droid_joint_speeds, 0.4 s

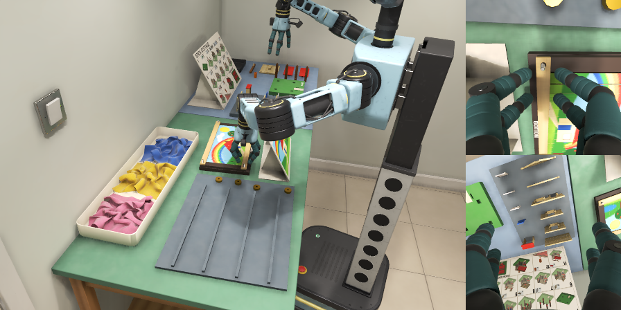R joints 91 48 -66 91 -89 115 133, 495 -253 321, 0 0 -100, 0 100 0, 112, tips 19 -66 131, 19 66 131, -19 66 131, -19 -66 131. L joints 82 65 -103 118 -103 73 76, 400 245 59, 0 -1 -100, 94 34 0, 26, tips 19 21 131, 19 -21 131, -19 -21 131, -19 21 131. Torso joints 709. Base. Camera -69 1231 798, 39 -74 -56, -88 -48 2

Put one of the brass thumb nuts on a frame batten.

[0.00, 0.00, 0.00, 0.00, 0.00, 0.00, 0.00, 0.00, 0.000, 0.000, 0.000, 0.000, 0.000, 0.000, 0.000, 0.000, 0.000, 0.000, 0.000, 0.000, -0.01, 0.78, 0.04, 0.32, 0.04, -0.08, -0.25, 0.71, 0.000, 0.000, 0.000, 0.000, 0.000, 0.000, 0.000, 0.000, 0.000, 0.000, 0.000, 0.000, 0.000, 0.000, 0.000, 0.000]
